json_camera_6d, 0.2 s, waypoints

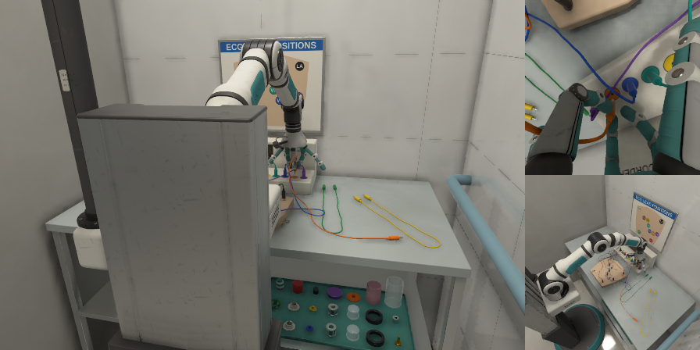R 126 -27 1425, 6 94 35, 15 -35 92, 15, tips 0 -12 131, 115 -37 127, 12 18 142, -8 11 130, -110 -36 130. Base. Camera 570, -3 -94 -35
{"arm": {"position": [0.126, -0.027, 1.425], "rotation": [-0.986, 0.004, 0.165, 0.153, -0.355, 0.922], "gripper": 0.015, "thumb": [0.000, -0.012, 0.131], "index": [0.115, -0.037, 0.127], "middle": [0.012, 0.018, 0.142], "ring": [-0.008, 0.011, 0.130], "little": [-0.110, -0.036, 0.130]}, "base": [0.000, 0.000, 0.000]}

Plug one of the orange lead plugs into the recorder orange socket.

{"arm": {"position": [0.125, -0.028, 1.425], "rotation": [-0.986, 0.003, 0.164, 0.152, -0.356, 0.922], "gripper": 0.000, "thumb": [0.000, -0.005, 0.125], "index": [0.115, -0.038, 0.126], "middle": [0.012, 0.017, 0.142], "ring": [-0.003, 0.000, 0.122], "little": [-0.112, -0.036, 0.130]}, "base": [0.000, 0.000, 0.000]}
